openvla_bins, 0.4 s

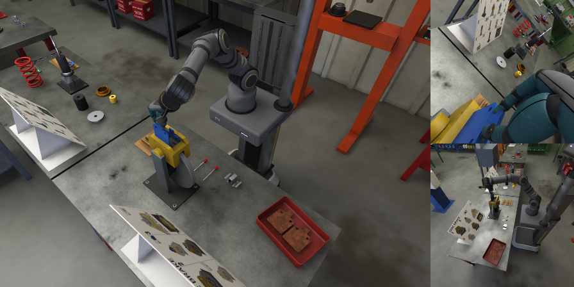R -183 -64 910, -1 66 75, -76 -49 42, 8, tips 14 25 104, 13 53 105, 6 38 52. Base. Camera 987, 0 -67 -74

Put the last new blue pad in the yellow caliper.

127 146 146 128 128 128 0 128 128 128 128 128 128 128 128 128 128 128 128
